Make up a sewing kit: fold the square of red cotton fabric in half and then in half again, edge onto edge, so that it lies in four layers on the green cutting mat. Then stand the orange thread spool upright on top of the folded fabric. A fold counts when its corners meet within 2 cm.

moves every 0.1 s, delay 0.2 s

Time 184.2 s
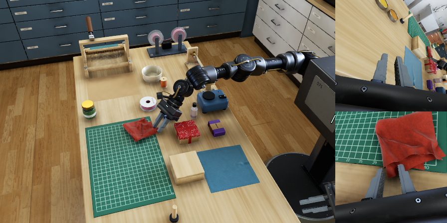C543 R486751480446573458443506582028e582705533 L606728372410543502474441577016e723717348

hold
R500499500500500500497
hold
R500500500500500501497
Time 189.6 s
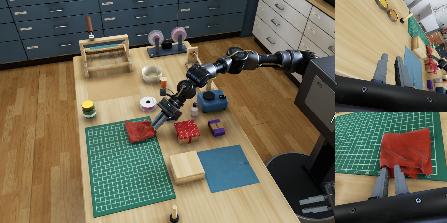C543 R483744480433560456449505586013e577704551 L606728372410543503474441577016e723717348

hold
hold
hold
hold
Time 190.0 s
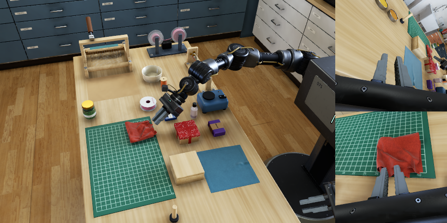C543 R483742482432560459450503587013e577702552 L606728372410543502474441577016e723717348

R488504498499505503513
R477508495498509506500
R478514493499508506500
R484515495501505505500
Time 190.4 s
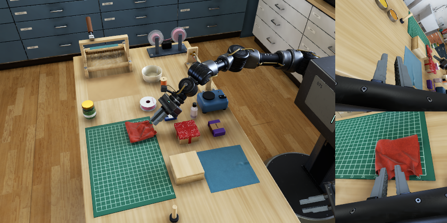C543 R479744481427557462455503590026e578705546 L607728372410543502474441577016e723717348

R491515498
R495513499
R498509500500501501500
hold
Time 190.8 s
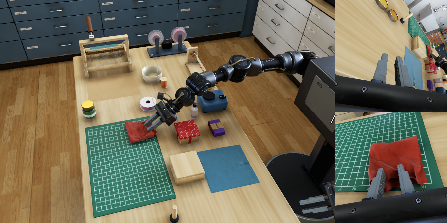C543 R474750479423554466459500591026e579711538 L606728372410543502474441577016e723717348

hold
R500500500
hold
hold
